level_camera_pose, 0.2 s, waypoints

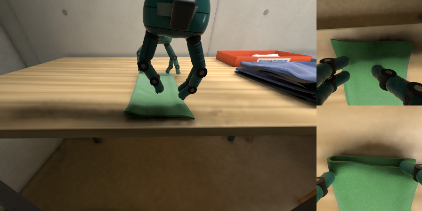R -11 121 457, -12 99 -3, 99 12 4, 107, tips 0 -56 145, 12 49 146, -12 87 140. L 14 92 218, -9 99 11, -99 -10 8, 28, tips 0 11 145, 12 -34 147, -12 -34 147. Base. Head 0 32. Camera 153, 0 53 85, 100 0 0
R497530364488599497599512504107t500500500i500500500m500500500 L504523304491599511401490508028t500500500i500500500m500500500 B500500500 E500500

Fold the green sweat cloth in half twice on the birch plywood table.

R497530364488599498599512504107 L503523304491599511401490508028
